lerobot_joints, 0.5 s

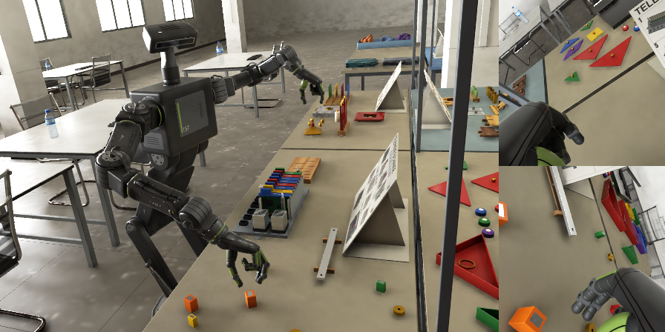R joints 70 58 -84 62 105 -35 -61, 615 -438 94, 27 -25 -93, 68 73 0, 34, tips 15 22 124, 24 71 126, 6 72 126, -10 40 66, -21 39 60. L joints 97 96 -72 122 76 -84 44, 379 449 336, 0 -1 -100, -94 -34 0, 35, tips 15 -12 124, 15 -81 126, 6 -43 74, -10 -41 66, -22 -39 59. Torso joints 462. Base. Camera 1171 -1151 756, -55 75 -36, 83 55 -10
{"right_j1.pos": 70.2, "right_j2.pos": 57.7, "right_j3.pos": -84.5, "right_j4.pos": 62.1, "right_j5.pos": 104.6, "right_j6.pos": -35.4, "right_j7.pos": -61.2, "right_grip.pos": 35, "right_thumb_x.pos": 15.2, "right_thumb_y.pos": 22.4, "right_thumb_z.pos": 124.4, "right_index_x.pos": 24.1, "right_index_y.pos": 71.1, "right_index_z.pos": 125.6, "right_middle_x.pos": 6.5, "right_middle_y.pos": 71.8, "right_middle_z.pos": 125.5, "right_ring_x.pos": -9.7, "right_ring_y.pos": 40.4, "right_ring_z.pos": 66.2, "right_little_x.pos": -21.5, "right_little_y.pos": 38.8, "right_little_z.pos": 59.6, "left_j1.pos": 96.5, "left_j2.pos": 96.4, "left_j3.pos": -72.3, "left_j4.pos": 121.6, "left_j5.pos": 76.4, "left_j6.pos": -84.2, "left_j7.pos": 43.9, "left_grip.pos": 36, "left_thumb_x.pos": 15.0, "left_thumb_y.pos": -12.3, "left_thumb_z.pos": 124.0, "left_index_x.pos": 14.9, "left_index_y.pos": -81.3, "left_index_z.pos": 125.7, "left_middle_x.pos": 6.4, "left_middle_y.pos": -43.1, "left_middle_z.pos": 73.7, "left_ring_x.pos": -10.0, "left_ring_y.pos": -40.7, "left_ring_z.pos": 65.5, "left_little_x.pos": -21.7, "left_little_y.pos": -38.6, "left_little_z.pos": 59.0, "t1.pos": 461.6, "forward.pos": 0.0, "left.pos": 0.0, "turn_left.pos": 0.0}

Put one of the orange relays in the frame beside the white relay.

{"right_j1.pos": 68.5, "right_j2.pos": 58.1, "right_j3.pos": -84.8, "right_j4.pos": 63.9, "right_j5.pos": 103.8, "right_j6.pos": -33.4, "right_j7.pos": -60.3, "right_grip.pos": 39, "right_thumb_x.pos": 15.2, "right_thumb_y.pos": 20.4, "right_thumb_z.pos": 124.4, "right_index_x.pos": 24.1, "right_index_y.pos": 73.1, "right_index_z.pos": 125.6, "right_middle_x.pos": 6.5, "right_middle_y.pos": 72.8, "right_middle_z.pos": 125.5, "right_ring_x.pos": -9.7, "right_ring_y.pos": 40.4, "right_ring_z.pos": 65.5, "right_little_x.pos": -21.3, "right_little_y.pos": 38.7, "right_little_z.pos": 59.6, "left_j1.pos": 96.5, "left_j2.pos": 96.4, "left_j3.pos": -72.3, "left_j4.pos": 121.6, "left_j5.pos": 76.4, "left_j6.pos": -84.2, "left_j7.pos": 43.9, "left_grip.pos": 36, "left_thumb_x.pos": 15.0, "left_thumb_y.pos": -12.4, "left_thumb_z.pos": 124.0, "left_index_x.pos": 14.9, "left_index_y.pos": -81.2, "left_index_z.pos": 125.7, "left_middle_x.pos": 6.4, "left_middle_y.pos": -43.2, "left_middle_z.pos": 73.8, "left_ring_x.pos": -10.0, "left_ring_y.pos": -40.8, "left_ring_z.pos": 65.7, "left_little_x.pos": -21.2, "left_little_y.pos": -38.4, "left_little_z.pos": 58.7, "t1.pos": 461.6, "forward.pos": 0.1, "left.pos": 0.0, "turn_left.pos": 0.0}
